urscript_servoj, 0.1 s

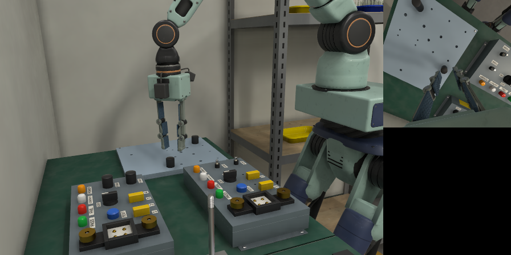R joints 6 36 -7 106 6 38 -62, 497 -90 74, -1 0 -100, -71 70 1, 37. Torso joints 380. Base. Camera 713 704 348, -31 -91 -28, -94 33 -3
servoj([0.1020, 0.6339, -0.1135, 1.8587, 0.1115, 0.6671, -1.0757])
rq_move(187)
set_torso([0.380])
set_base([0.000, 0.000, 0.0000])

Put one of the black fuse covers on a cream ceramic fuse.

servoj([0.1487, 0.6715, -0.0662, 1.8325, 0.0686, 0.6423, -1.2204])
set_base([0.000, 0.000, 0.0001])
